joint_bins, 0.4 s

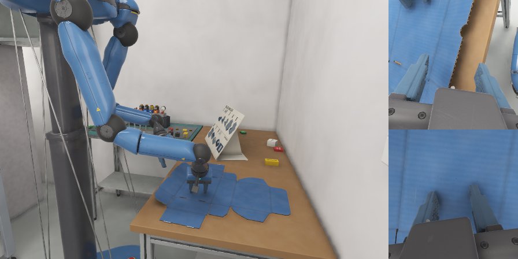R joints -8 9 72 29 -81 -93, 466 -59 20, -5 47 -88, 99 11 0, 47. L joints -6 -32 113 34 -53 -110, 321 91 73, 43 -49 -75, -85 6 -53, 69. Torso joints 843. Base. Camera 513 -944 507, -8 96 -25, 100 9 3

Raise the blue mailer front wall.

128 128 128 128 128 128 127 171 123 111 192 140 11 134 128 128 128 128
